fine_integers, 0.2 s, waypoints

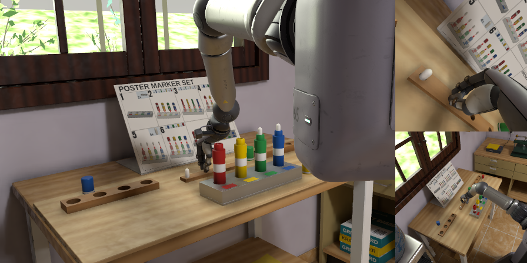R 209 -682 36, 0 0 -100, 46 -89 0, 5, tips 13 32 104, 20 49 105, 5 50 105, -9 34 52. Base. Camera 231 371 365, 0 -98 -21, -100 1 -4
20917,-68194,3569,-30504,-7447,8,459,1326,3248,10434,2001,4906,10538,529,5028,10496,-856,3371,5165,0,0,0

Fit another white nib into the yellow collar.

20919,-68221,6587,-30505,-7450,10,0,1382,3866,10236,2033,4582,10519,520,4681,10353,-856,3472,4865,-1,-1,0
